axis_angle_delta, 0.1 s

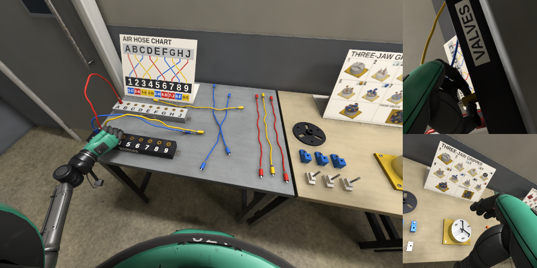R 295 -501 492, 1 0 -100, 86 -51 1, 96, tips 15 -12 123, 21 106 124, 4 106 125, -13 107 122, -28 104 102. L 477 415 63, 89 41 -21, -44 88 -18, 2, tips 19 -34 106, 19 -57 107, 6 -45 63, -11 -44 56, -22 -42 51. Base. Head 5 48. Camera 100 7 550, 62 6 -78, 8 -100 0

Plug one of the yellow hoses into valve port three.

right position: 0.1 0.0 0.0
left position: 0.1 0.0 -1.0; rotation: -0.88 0.47 -0.05 0.3; gripper: 0.0; thumb: 0.5 -2.2 -1.4; index: 0.5 2.0 -1.4; middle: 0.0 0.0 0.0; ring: 0.0 0.0 0.0; little: 0.0 0.0 0.0
head: 0.0 -0.1
